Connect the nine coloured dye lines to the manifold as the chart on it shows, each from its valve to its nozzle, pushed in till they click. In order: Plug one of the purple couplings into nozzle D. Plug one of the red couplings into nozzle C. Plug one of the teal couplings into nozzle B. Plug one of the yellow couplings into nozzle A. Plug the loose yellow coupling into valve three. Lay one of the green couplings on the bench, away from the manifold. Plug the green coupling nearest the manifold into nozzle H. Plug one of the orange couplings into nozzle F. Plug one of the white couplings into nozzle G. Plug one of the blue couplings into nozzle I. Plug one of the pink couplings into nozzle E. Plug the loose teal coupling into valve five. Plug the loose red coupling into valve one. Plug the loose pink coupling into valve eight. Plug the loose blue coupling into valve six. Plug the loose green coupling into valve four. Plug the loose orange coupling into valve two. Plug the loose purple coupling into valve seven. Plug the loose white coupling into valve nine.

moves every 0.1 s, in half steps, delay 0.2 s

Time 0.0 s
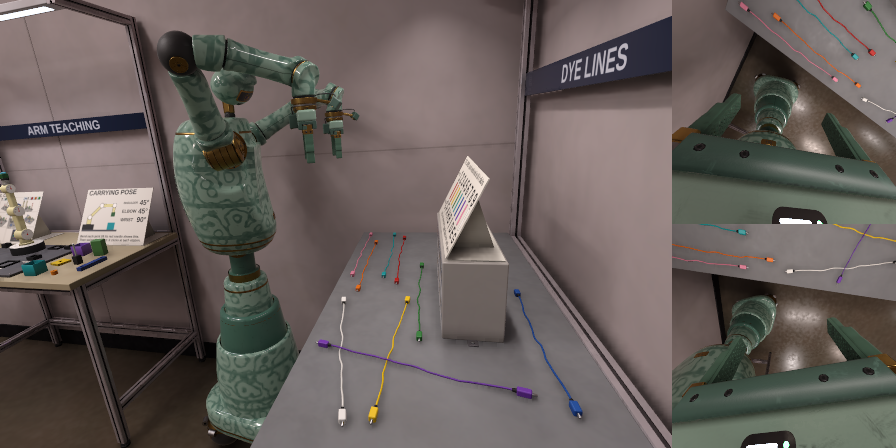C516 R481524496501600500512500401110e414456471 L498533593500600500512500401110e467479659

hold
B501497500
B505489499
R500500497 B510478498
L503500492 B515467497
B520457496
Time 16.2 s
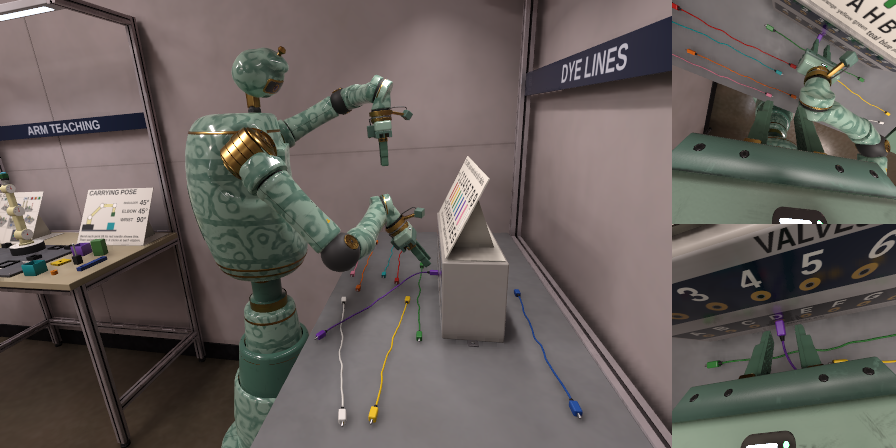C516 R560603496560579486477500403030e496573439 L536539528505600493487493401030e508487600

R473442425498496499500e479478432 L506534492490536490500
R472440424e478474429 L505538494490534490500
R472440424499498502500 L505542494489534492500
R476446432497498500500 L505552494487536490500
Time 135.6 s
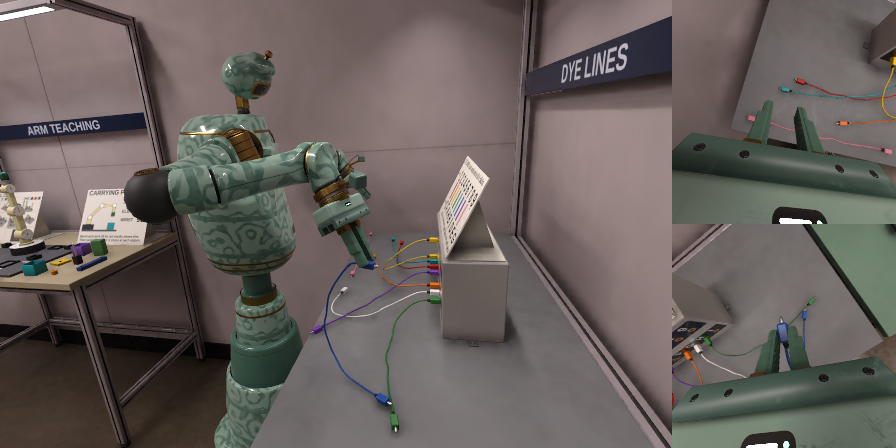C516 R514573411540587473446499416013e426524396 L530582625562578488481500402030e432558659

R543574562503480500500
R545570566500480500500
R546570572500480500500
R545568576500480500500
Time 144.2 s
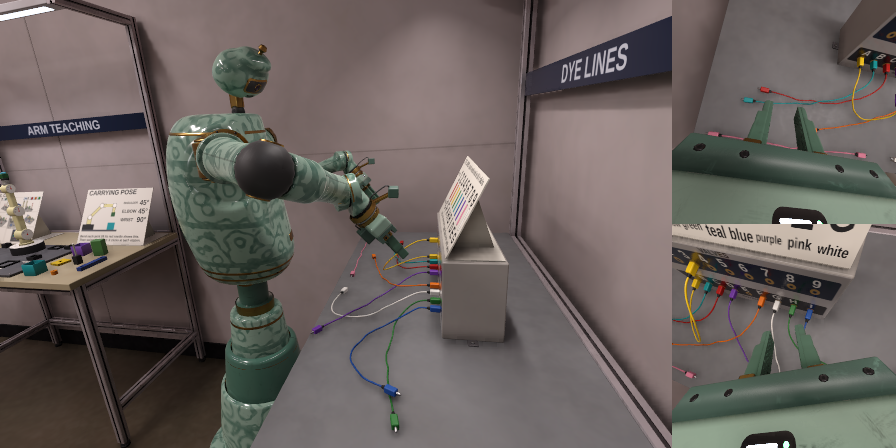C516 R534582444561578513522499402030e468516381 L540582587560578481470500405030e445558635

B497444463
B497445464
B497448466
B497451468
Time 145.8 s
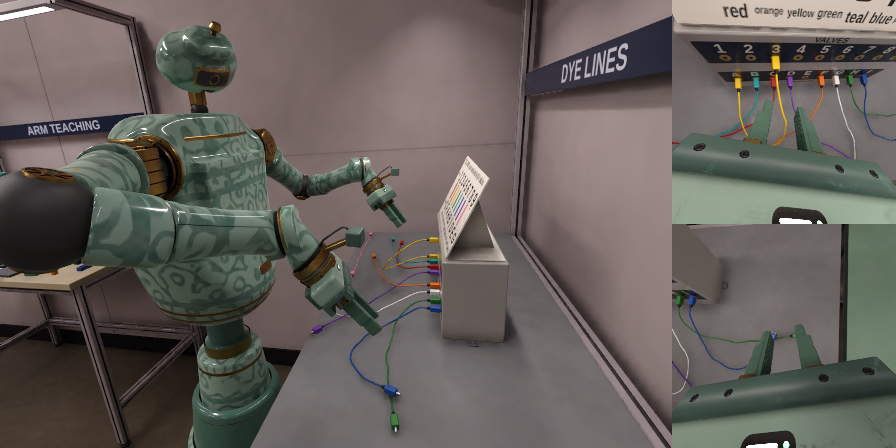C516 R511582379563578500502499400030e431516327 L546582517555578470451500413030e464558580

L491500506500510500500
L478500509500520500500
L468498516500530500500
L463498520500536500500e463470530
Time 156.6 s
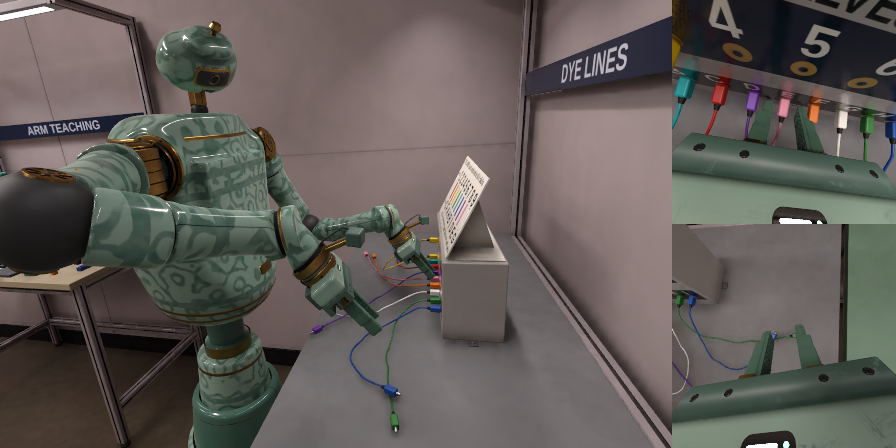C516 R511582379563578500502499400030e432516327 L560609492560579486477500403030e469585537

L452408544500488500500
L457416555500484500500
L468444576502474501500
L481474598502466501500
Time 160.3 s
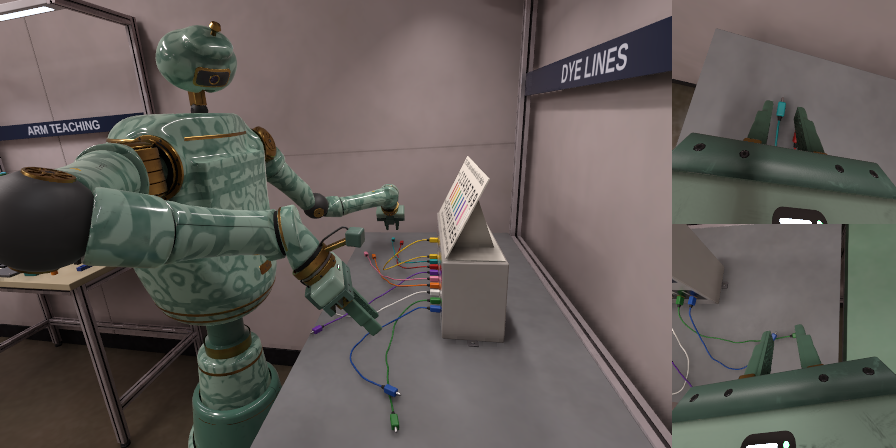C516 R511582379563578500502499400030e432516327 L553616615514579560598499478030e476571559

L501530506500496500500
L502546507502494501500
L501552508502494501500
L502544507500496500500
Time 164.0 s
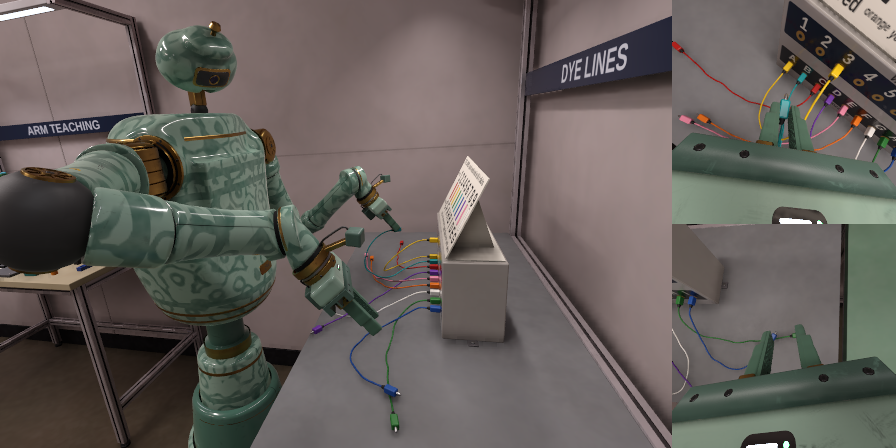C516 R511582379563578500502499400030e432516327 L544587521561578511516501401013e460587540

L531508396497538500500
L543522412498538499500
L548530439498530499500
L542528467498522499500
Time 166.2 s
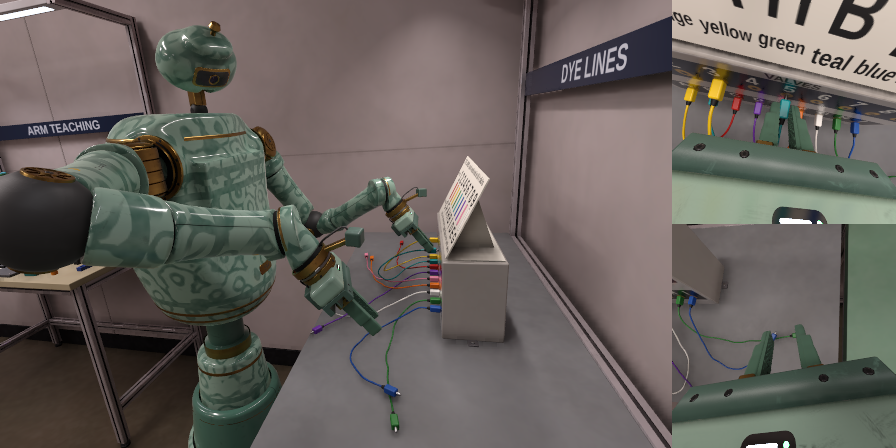C516 R511582379563578500502499400030e432516327 L562594491560578485476500403013e476582536

L517500498
L520500497
L520500497
L502500501500500500500
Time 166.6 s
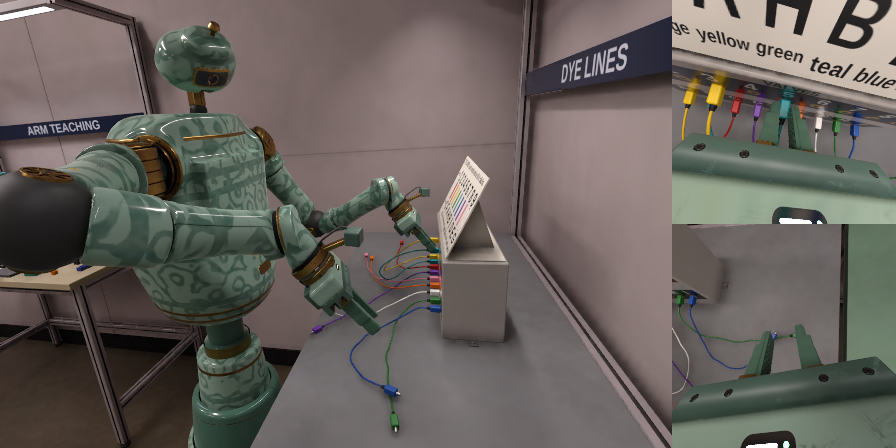C516 R511582379563578500502499400030e432516327 L564594490559579485476500403013e477581535

L502500501500500497500
hold
L503500500
hold
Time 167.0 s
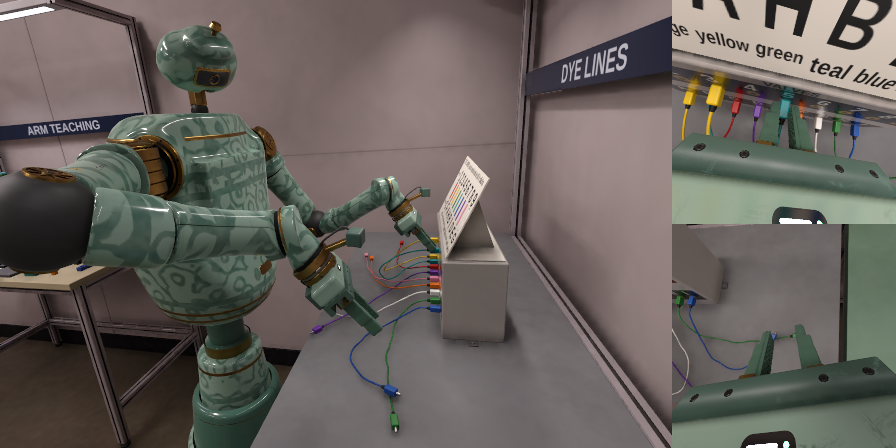C516 R511582379563578500502499400030e432516327 L564594490560579485476500403013e477581535

hold
L500500500
hold
hold
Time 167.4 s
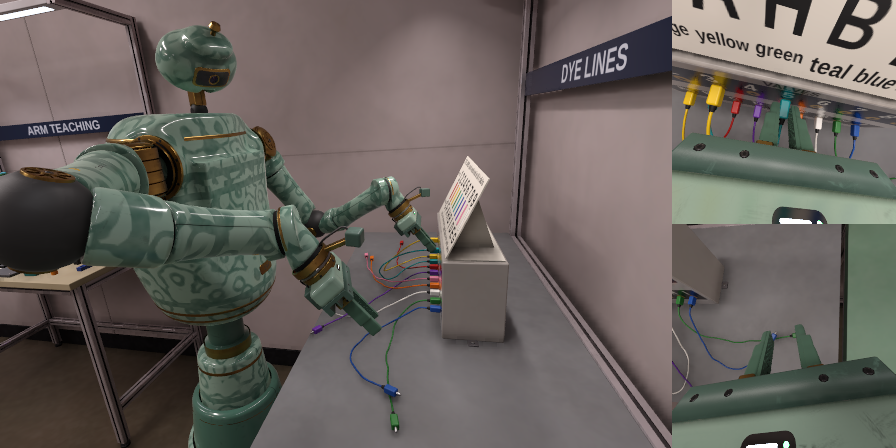C516 R511582379563578500502499400030e432516327 L564594490560579485476500403013e477581535

hold
L502500501500500500517
hold
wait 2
L497496500
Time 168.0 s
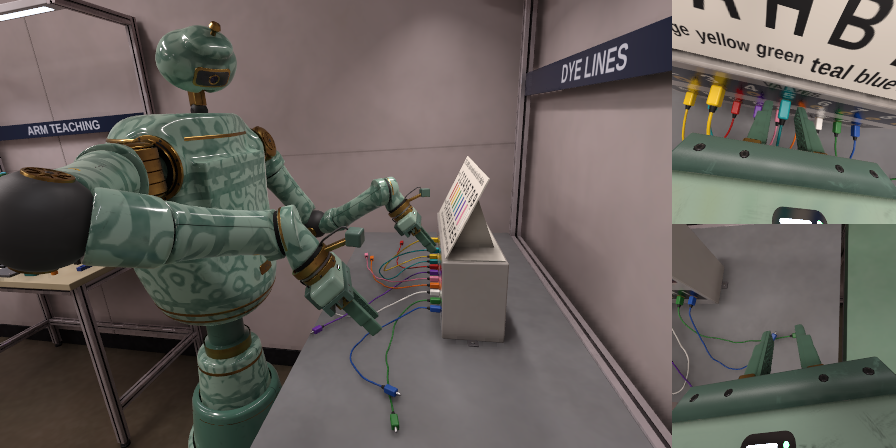C516 R511582379563578500502499400030e432516327 L564594490560579485476500403030e477581535

L486478505
L475458514500496500500
L466456545500486500500
L463466580500472500500
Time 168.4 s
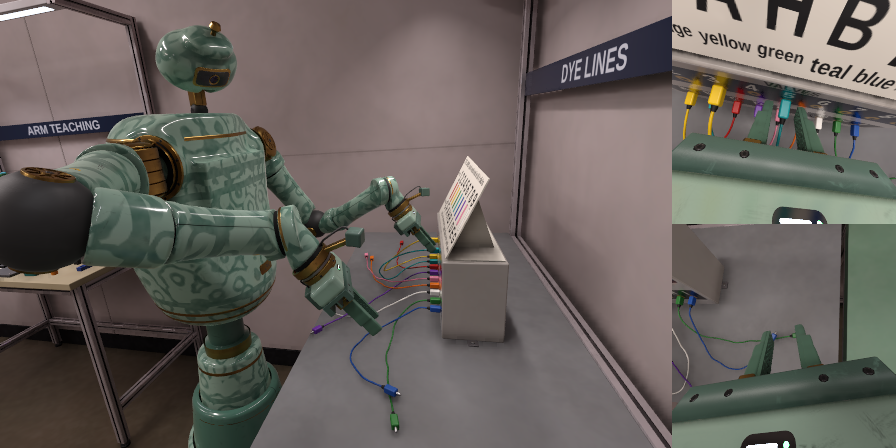C516 R511582379563578500502499400030e432516327 L562591491560578485476500403030e476582535

L466482602500464500500
L470492610500460500500
L472498611500460500500
L473500610502460501500
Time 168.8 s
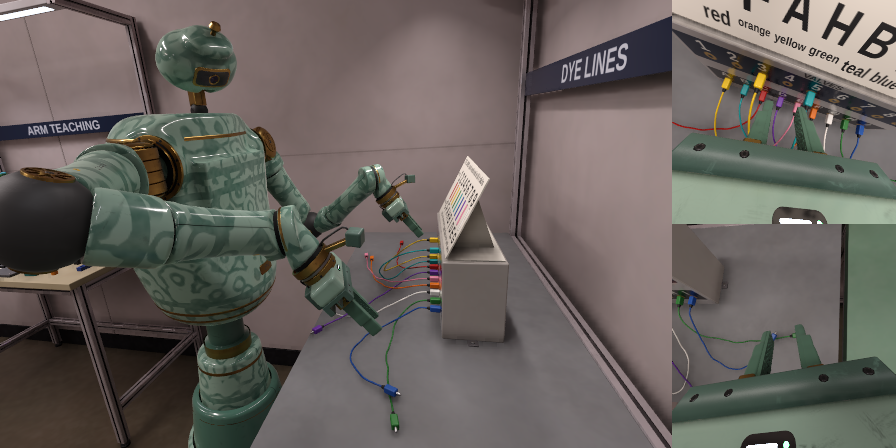C516 R511582379563578500502499400030e432516327 L555585508562578497496500400030e469584540

L480508610502460501500
L489516609502458501500e476500525
L495522606500458500500e481498526
L497524605500460500500e485496524
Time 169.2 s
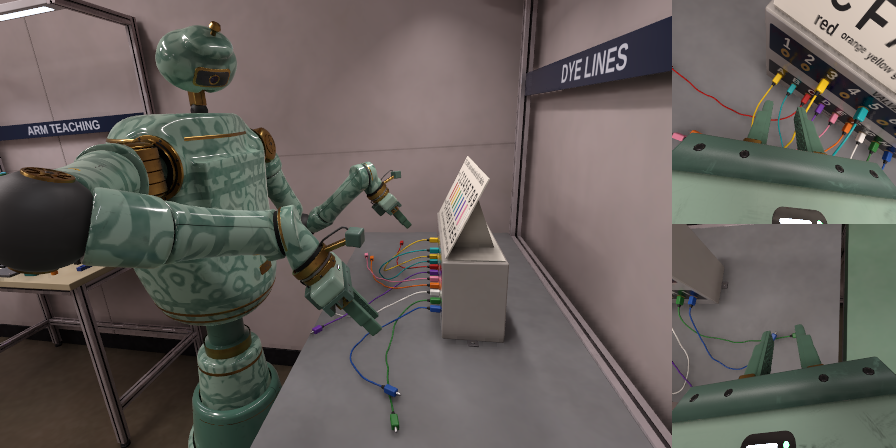C516 R511582379563578500502499400030e431516327 L551586533560578517528500404030e463585545

L498528603500460500500e488496519
L499526602500460500500e494494518
L498528603502460501500e498494516
L498528603502460501500e502492517
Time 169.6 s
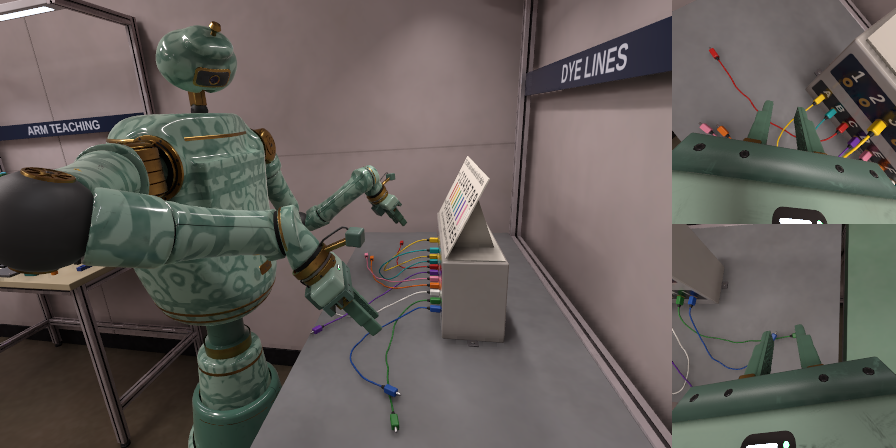C516 R511582379563578500502499400030e431516327 L551592555552579533554499416030e460584549

L505534601500458500500e510490517
L511540598501460498500
L518548596503460500500
L522554594500460500500
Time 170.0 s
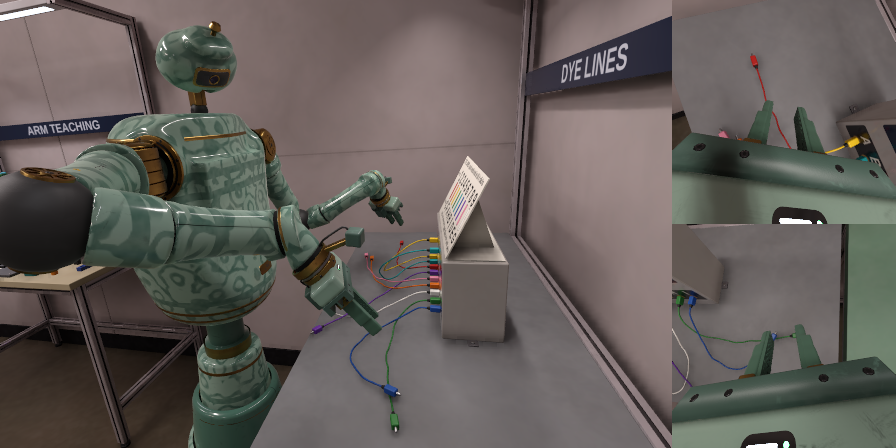C516 R511582379563578500502499400030e431516327 L552599576540579546576499435030e462582553

L526556592500460500500
L524554588501462498500
L519546574501468498500e550464513
L515532556500476500500
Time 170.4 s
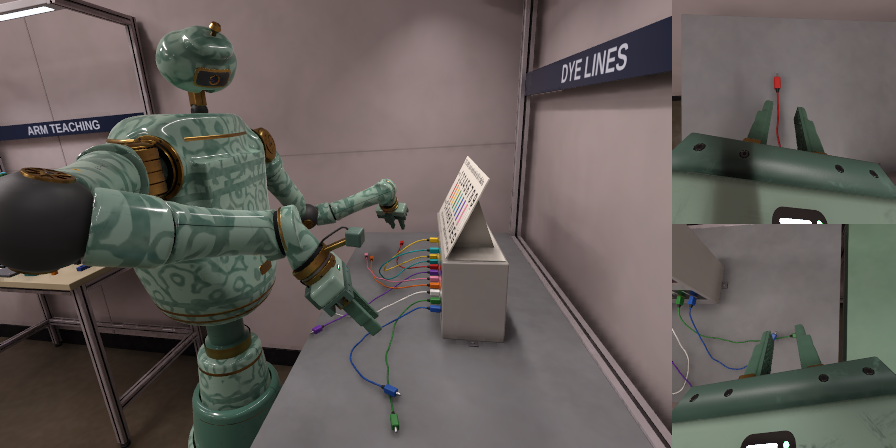C516 R511582379563578500502499400030e431516327 L557611595525579556591500459030e472577554

L509516532
L503506510501496498500
L500500500501500498500
hold
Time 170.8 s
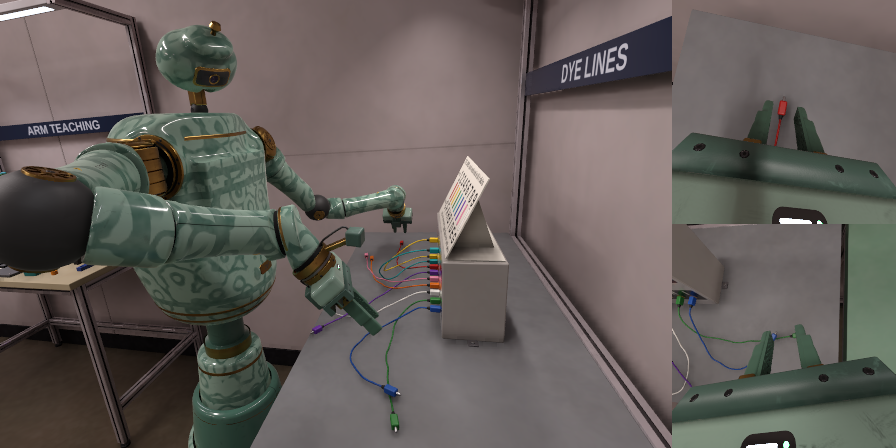C516 R511582379563578500502499400030e432516327 L559616603518579558595500470030e478572556

L500500500
L500512503
L501528506500498500500
L504546508
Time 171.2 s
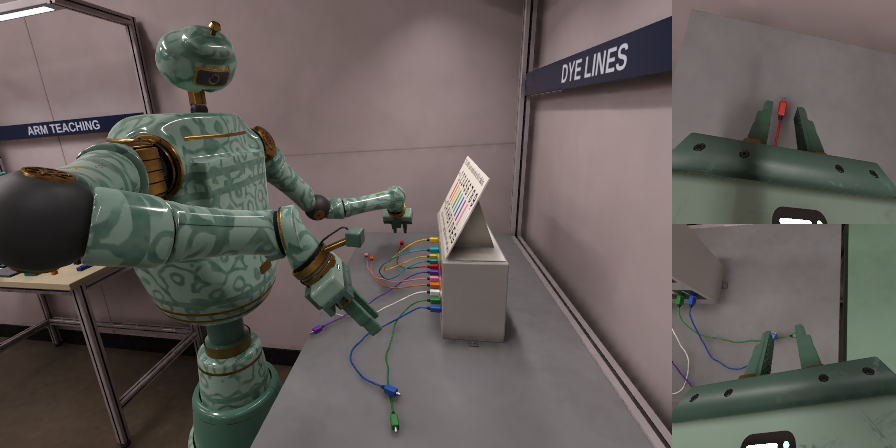C516 R511582379563578500502499400030e432516327 L559616603519579558595499470030e478572556

L507554510500498500500
L506548509
L502532507
L500516503
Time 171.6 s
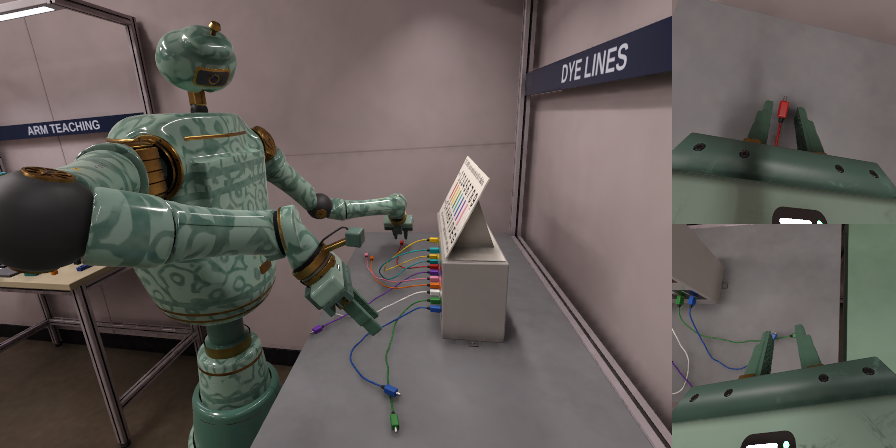C516 R511582379563578500502499400030e432516327 L560627605518579559596500471030e482570555

hold
L500500500500500500500
hold
hold
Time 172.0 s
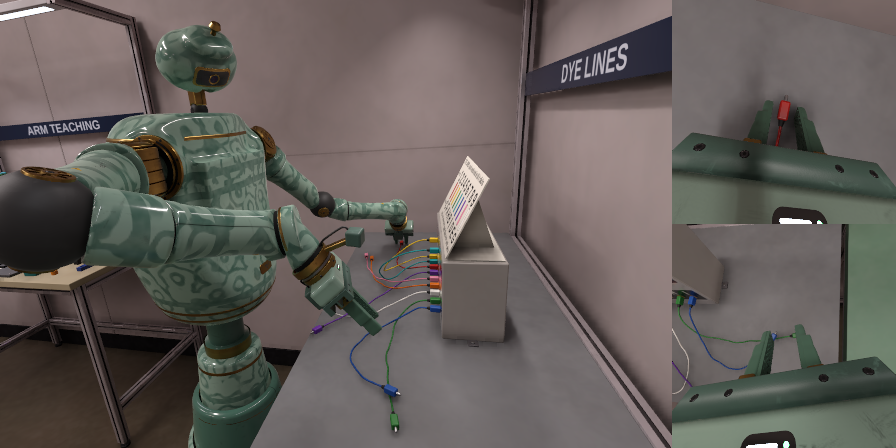C516 R511582379563578500502499400030e432516327 L561629605518579559596500471030e482570554

L498498499500500500470
hold
hold
L499500502
L500498500
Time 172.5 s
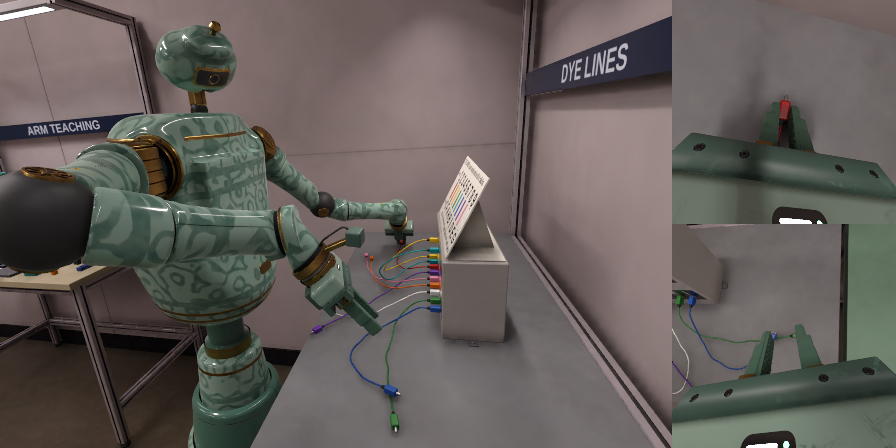C516 R511582379563578500502499400030e432516327 L560629605518579559596500471013e482570554

L497478490500506500500
L497454478500514500500
L497444460500524500500
L499448444500534500500e452524514
L502456437500538500500e454520515
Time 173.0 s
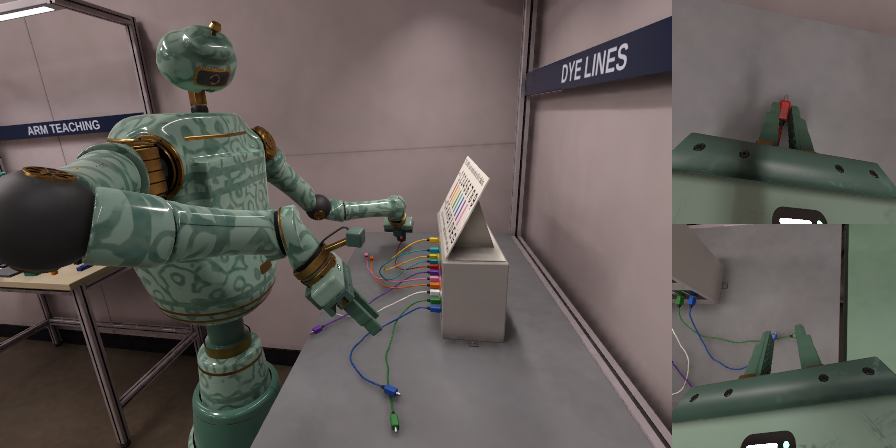C516 R511582379563578500502499400030e432516327 L560620599525579556591499460013e476573556

L502464437500538500500e460514513
L502464437499540502500
L503462435499540502500
L503456435500540500500
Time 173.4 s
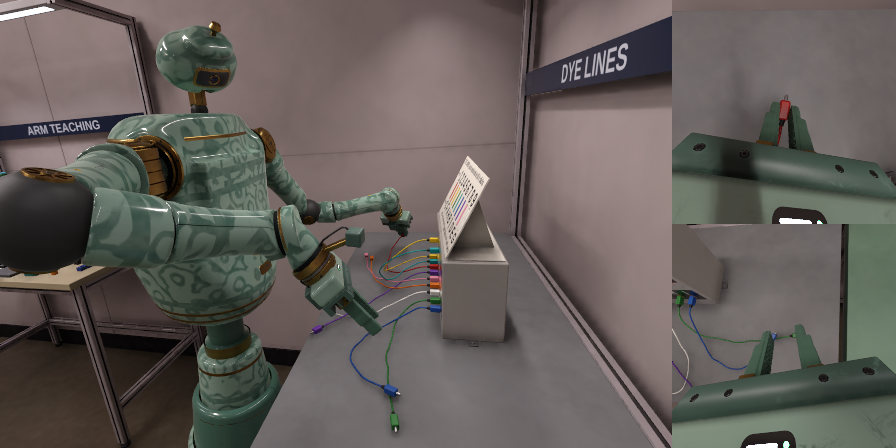C516 R511582379563578500502499400030e432516327 L560612586540579547576500435013e467577558

L502448434500540500500
L502444434500540500500
L502442434499538502500
L502442434499538502500e500488517
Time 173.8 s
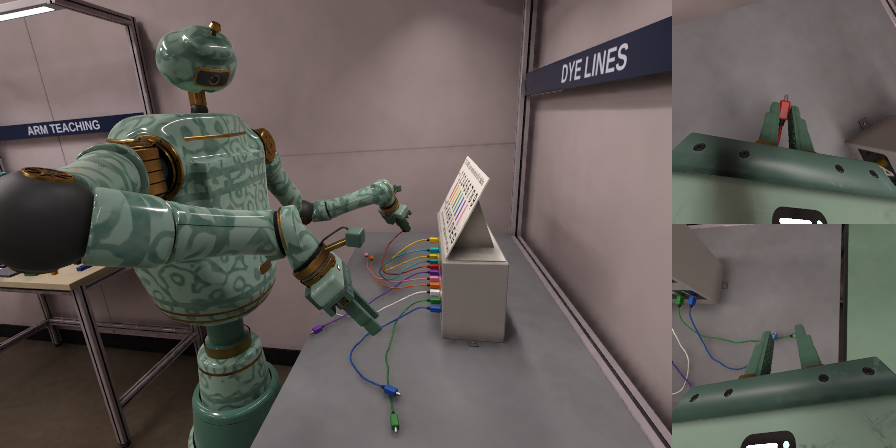C516 R511582379563578500502499400030e432516327 L561603574551578536558500419013e463577561

L502442434500540500500
L500448433500540500500
L500456433499540502500
L500472433499540502500
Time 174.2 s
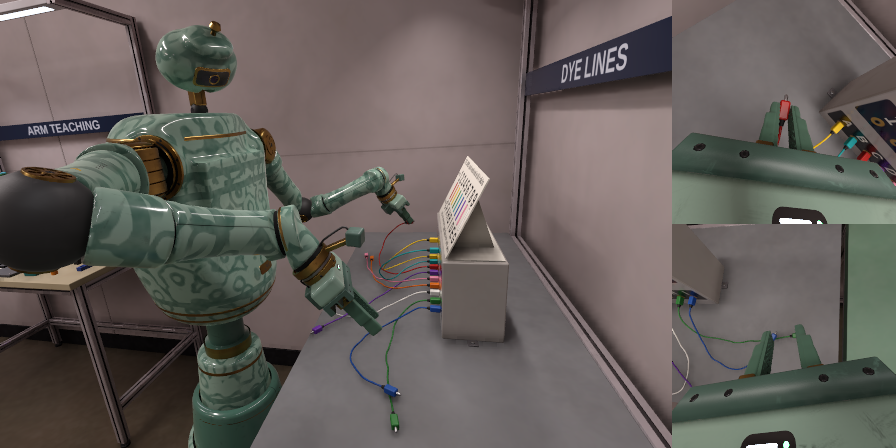C516 R511582379563578500502499400030e432516327 L561590558559579519531500405013e463575564

L500486433500540500500
L497496433500540500500
L499500434500540500500
L514512438497540500500
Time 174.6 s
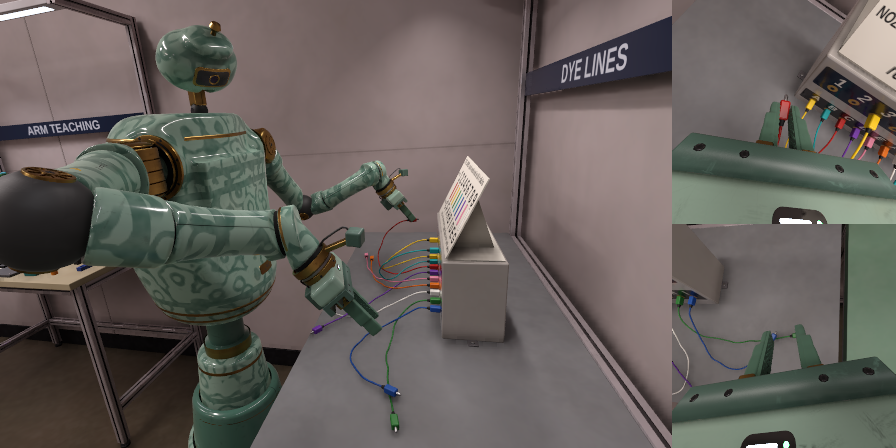C516 R511582379563578500502499400030e432516327 L561588544561579502502501400013e464573565

L532524447497538500500
L539530464500528500500
L536528479500518500500
L522516491
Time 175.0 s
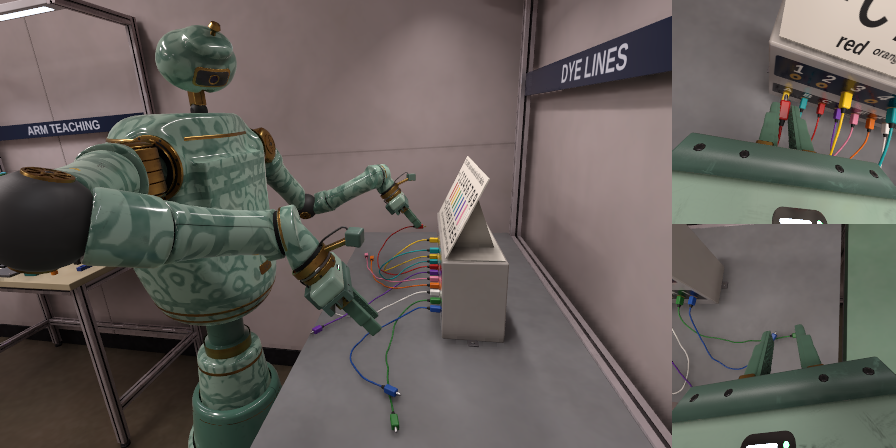C516 R511582379563578500502499400030e432516327 L566592535560579488480500402013e468572564

hold
hold
L499500502
hold
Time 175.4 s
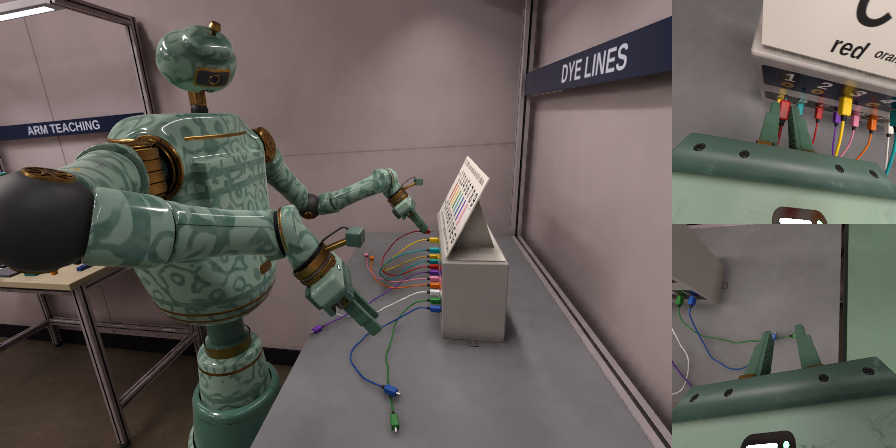C516 R511582379563578500502499400030e432516327 L569594534560579486477500403013e470572562

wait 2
L504498501
L510498500
L511500498
L508500499
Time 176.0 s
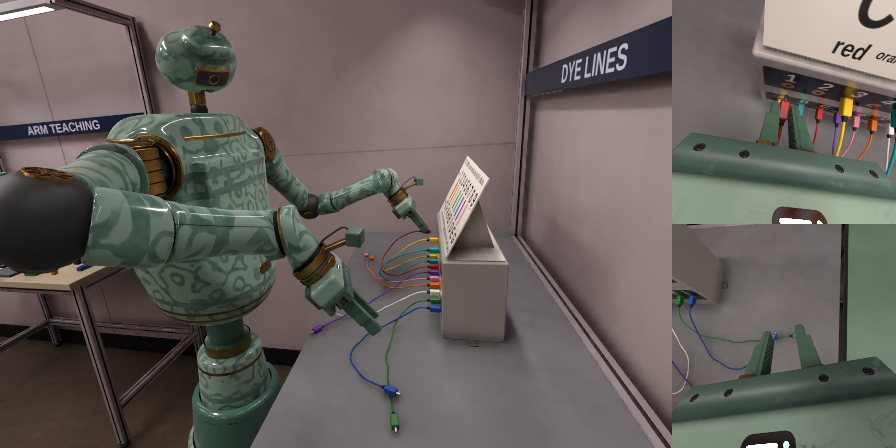C516 R511582379563578500502499400030e432516327 L570594534560579486477500403013e471572562

L508498499
L510498497
L510500497
L510500497
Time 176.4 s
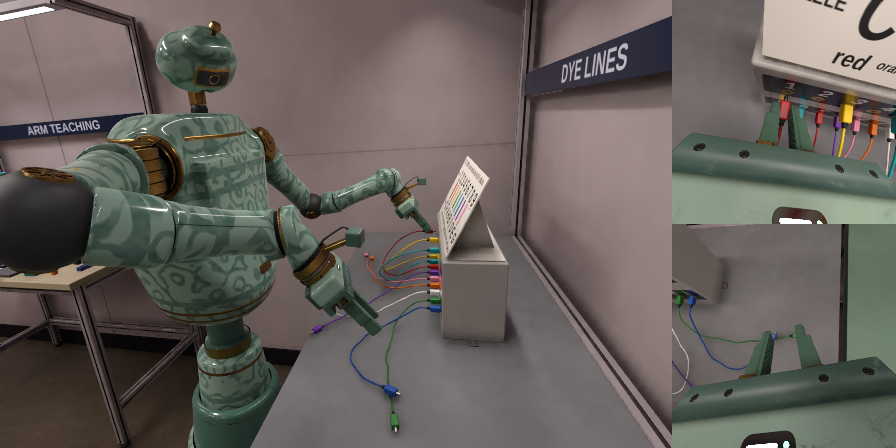C516 R511582379563578500502499400030e432516327 L572594534559579486477500403013e473572561

L511498498
L513498500
L514498498500500497500
L517498498
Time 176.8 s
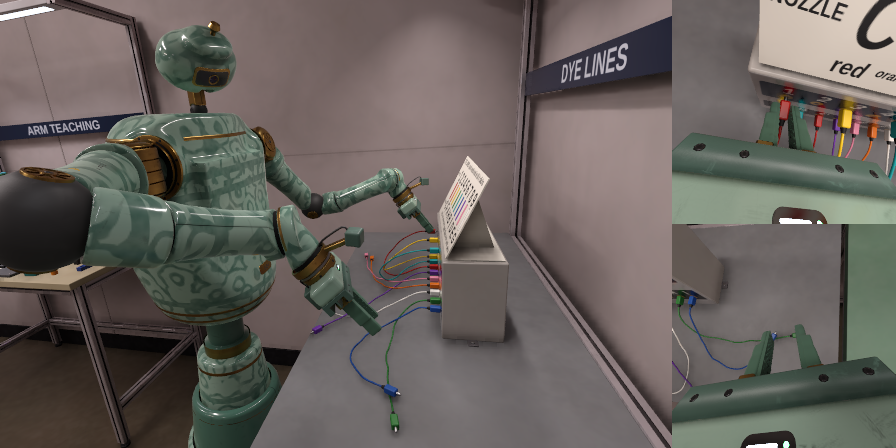C516 R511582379563578500502499400030e432516327 L574594533559580486477500403013e475571560

L520498497
L520498497
L503500500500500500500
L502500501500500497500
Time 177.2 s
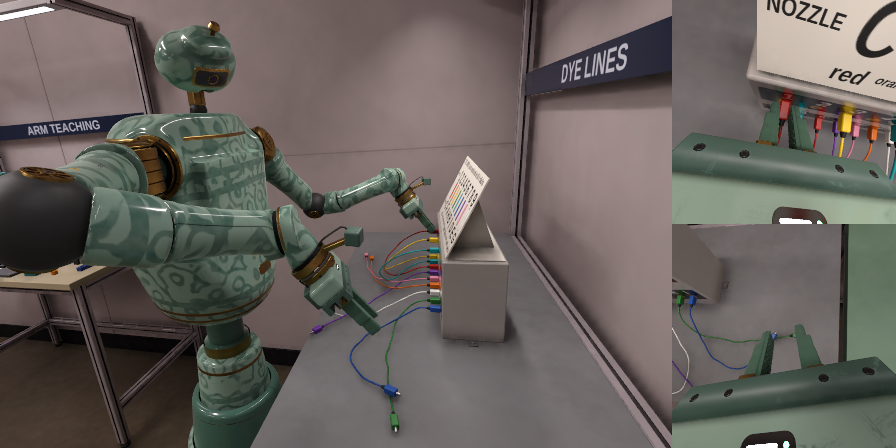C516 R511582379563578500502499400030e432516327 L575594533559580486476500403013e476571559

hold
hold
hold
hold
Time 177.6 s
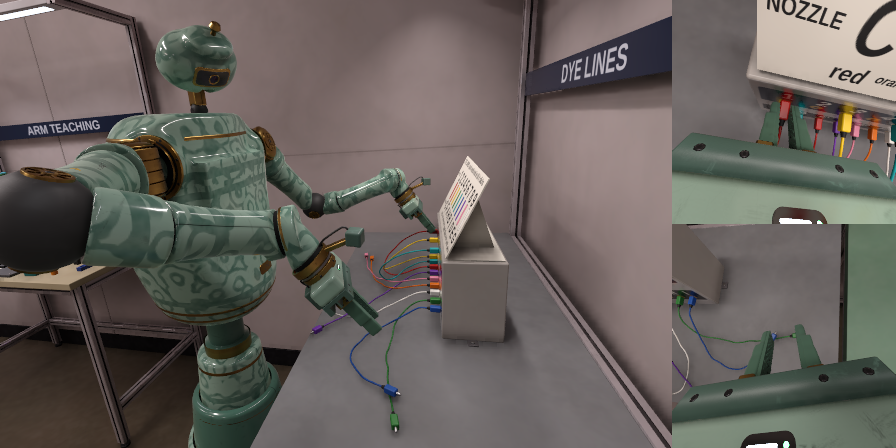C516 R511582379563578500502499400030e432516327 L575594533559579486476500403013e476571559

L500500500500500500500
hold
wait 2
L500500500500500500517
hold
